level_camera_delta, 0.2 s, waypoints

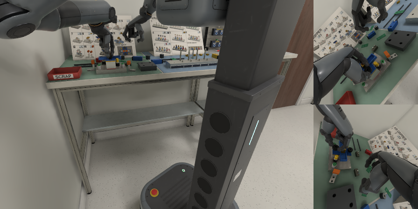R -119 117 917, -1 100 0, -92 -1 40, 21, tips 17 21 108, 26 72 109, 6 44 75, -13 40 67. L -232 159 806, 1 100 0, -1 0 -100, 7, tips 16 -30 123, 25 -63 124, 6 -45 64, -14 -43 57. Base. Camera 1104, 0 48 88, 100 -1 0

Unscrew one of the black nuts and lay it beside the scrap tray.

R500500499500500500499t500501500i500500500m500500500r500500500 L499500499499503500493t502491498i499509498m500500500r500500500 B500500500
